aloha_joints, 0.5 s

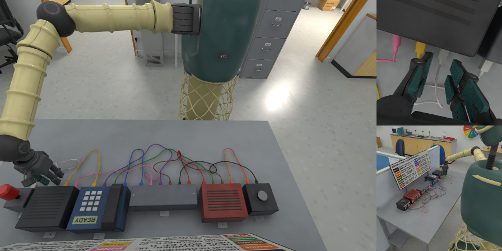R joints 109 66 40 72 -71 -62 -3, 728 -742 889, 0 0 -100, 1 -100 0, 32. Torso joints 735. Base. Camera 1024 -234 1593, -64 7 -77, 3 100 6
[1.908, 1.157, 0.697, 1.256, -1.237, -1.088, -0.053, 0.29, 0.735, 0.000, 0.000, 0.000]

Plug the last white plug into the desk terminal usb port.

[2.146, 1.307, 0.648, 1.475, -1.384, -1.229, 0.019, 0.38, 0.733, 0.000, 0.000, 0.001]
